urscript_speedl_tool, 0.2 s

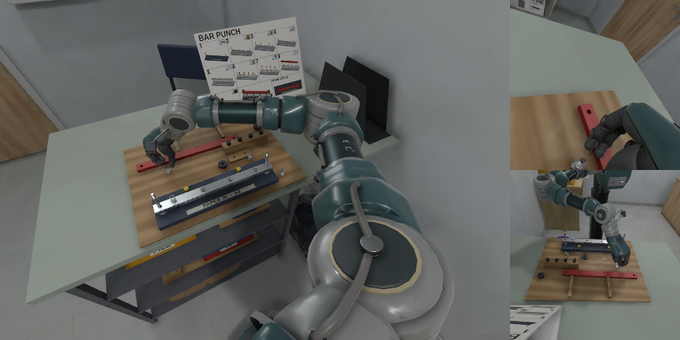R -266 491 451, -1 100 0, -93 -1 37, 23, tips 15 28 125, 23 66 125, 6 65 125, -10 40 66, -21 39 59. Base. Camera 1348, 0 76 65, 100 0 0

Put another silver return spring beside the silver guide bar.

speedl(in_tool([-0.003, 0.006, 0.021, 0.00, 0.00, 0.00]), a=5)
rq_move(194)
set_thumb([0.000, 0.000, 0.000])
set_index([0.000, 0.000, 0.000])
set_middle([0.000, 0.000, 0.000])
set_ring([0.000, 0.000, 0.000])
set_little([0.000, 0.000, 0.000])
set_base([0.000, 0.000, 0.00])
